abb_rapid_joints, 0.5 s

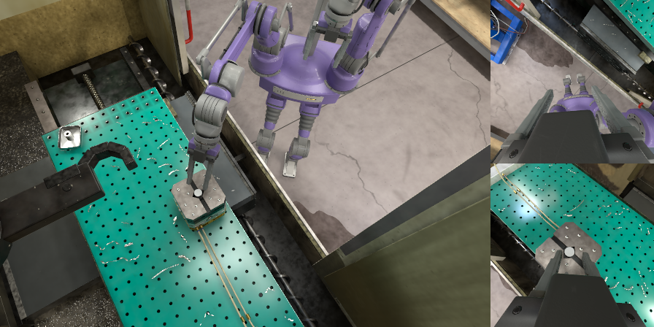R joints 7 30 70 1 49 -1, 690 -259 161, 53 -6 -84, -11 -99 0, 40. L joints -31 5 36 -5 80 29, 310 9 359, 5 -2 -100, -4 -100 2, 77. Torso joints 280. Camera 1040 -86 1096, -43 -5 -90, -23 97 6
T_ROB_R: MoveAbsJ [6.9,29.9,70.4,1.4,49.4,-0.5], vmax, fine, tool0;
T_ROB_R: g_MoveTo 39.7;
T_ROB_L: MoveAbsJ [-31.1,5.1,35.9,-4.6,80.2,29.0], vmax, fine, tool0;
T_ROB_L: g_MoveTo 77.0;
Set_torso [280.0];

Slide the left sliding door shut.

T_ROB_R: MoveAbsJ [11.3,14.2,74.8,2.1,55.4,1.1], vmax, fine, tool0;
T_ROB_L: MoveAbsJ [-12.5,-3.0,49.8,1.4,68.9,2.0], vmax, fine, tool0;
T_ROB_L: g_MoveTo 80.0;
